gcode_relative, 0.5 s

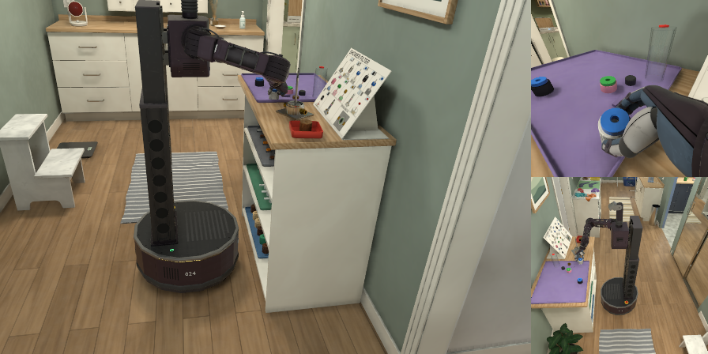R 437 88 903, -22 63 -74, 94 33 0, 41, tips 13 12 104, 20 66 105, 5 66 105, -8 34 51, -18 33 46. Base. Camera -34 -1785 1463, 21 86 -46, 98 -21 5

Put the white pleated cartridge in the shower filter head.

G91 G1 X0.1 Y0.8 Z11.8 A0.0 B0.0 C0.0 S26.3
M100 (ring) 0.1 0.9 -2.7
M100 (little) -0.4 1.4 -2.2
